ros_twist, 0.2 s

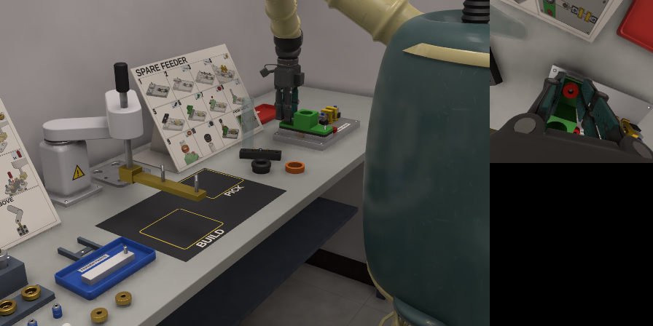R 654 -497 927, 0 0 -100, 7 -100 0, 32. Base. Camera -132 960 1449, 50 -78 -38, -84 -54 0

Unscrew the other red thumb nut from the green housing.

twist: {linear: {x: 0.000, y: 0.004, z: 0.001}, angular: {x: 0.01, y: -0.02, z: -0.34}}
gripper: {position: 0.032}
cmd_vel: {linear: {x: 0.000, y: 0.000}, angular: {z: 0.00}}
